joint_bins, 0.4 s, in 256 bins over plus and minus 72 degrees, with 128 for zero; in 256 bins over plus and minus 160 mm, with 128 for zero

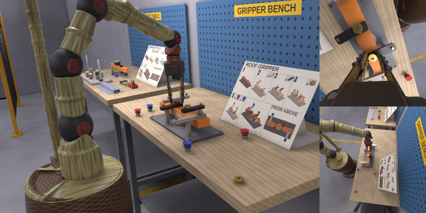R joints -17 1 24 92 0 62 130, 532 155 124, 0 0 -100, -92 39 0, 36. Torso joints 80. Base. Camera -117 -1114 521, 39 88 -29, 90 -43 -8

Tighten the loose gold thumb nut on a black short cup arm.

128 128 128 128 128 128 39 69 128 128 128 128
